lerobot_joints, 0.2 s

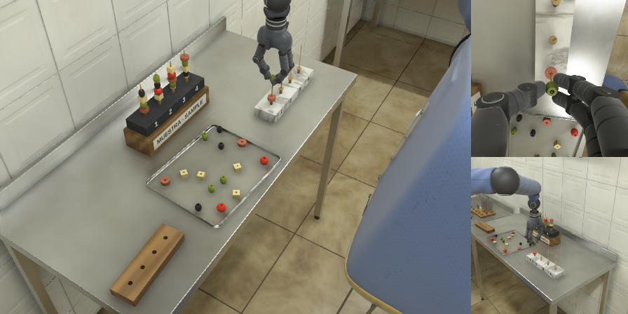R joints 103 60 -119 107 -71 1 -48, 688 -453 153, 0 0 -100, -100 -7 0, 8, tips 0 -16 177, 15 15 178, -15 15 178. Torso joints 855. Base. Camera 46 667 1070, 41 -58 -71, -82 -58 0
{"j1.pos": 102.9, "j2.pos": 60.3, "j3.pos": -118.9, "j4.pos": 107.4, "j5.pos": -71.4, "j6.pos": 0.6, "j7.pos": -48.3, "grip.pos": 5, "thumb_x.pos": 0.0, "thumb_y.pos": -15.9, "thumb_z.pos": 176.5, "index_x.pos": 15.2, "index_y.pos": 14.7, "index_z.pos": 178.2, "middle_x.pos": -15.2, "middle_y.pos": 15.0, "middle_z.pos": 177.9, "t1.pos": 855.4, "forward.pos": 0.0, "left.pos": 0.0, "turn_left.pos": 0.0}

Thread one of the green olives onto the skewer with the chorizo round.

{"j1.pos": 100.9, "j2.pos": 60.2, "j3.pos": -119.0, "j4.pos": 106.7, "j5.pos": -69.7, "j6.pos": -0.7, "j7.pos": -48.8, "grip.pos": 0, "thumb_x.pos": 0.0, "thumb_y.pos": -12.1, "thumb_z.pos": 175.1, "index_x.pos": 15.2, "index_y.pos": 11.2, "index_z.pos": 177.1, "middle_x.pos": -15.2, "middle_y.pos": 12.4, "middle_z.pos": 177.3, "t1.pos": 855.1, "forward.pos": 0.0, "left.pos": 0.0, "turn_left.pos": 0.0}
